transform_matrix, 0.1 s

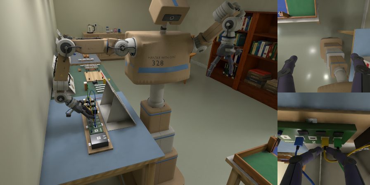R 50 -472 69, -1 70 -72, -100 -1 1, 9, tips 0 -13 146, 0 13 146. L 380 152 417, 0 0 -100, 0 -100 0, 126, tips 0 75 146, 0 -74 147. Base. Camera 1051 -572 705, -84 34 -43, 36 93 4
right matrix: -0.002 -1.000 -0.010 0.050 -0.716 -0.005 0.698 -0.472 -0.698 0.008 -0.716 0.069; gripper: 0.009; thumb: 0.000 -0.013 0.146; index: 0.000 0.013 0.146
left matrix: 1.000 0.000 -0.002 0.380 0.000 -1.000 0.001 0.152 -0.002 -0.001 -1.000 0.417; gripper: 0.126; thumb: 0.000 0.075 0.146; index: 0.000 -0.074 0.147
base: 0.000 0.000 0.000

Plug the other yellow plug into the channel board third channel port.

right matrix: -0.002 -1.000 -0.010 0.049 -0.717 -0.005 0.697 -0.473 -0.697 0.009 -0.717 0.070; gripper: 0.014; thumb: 0.000 -0.015 0.146; index: 0.000 0.016 0.147
left matrix: 1.000 0.000 -0.001 0.380 0.000 -1.000 0.000 0.152 -0.001 0.000 -1.000 0.417
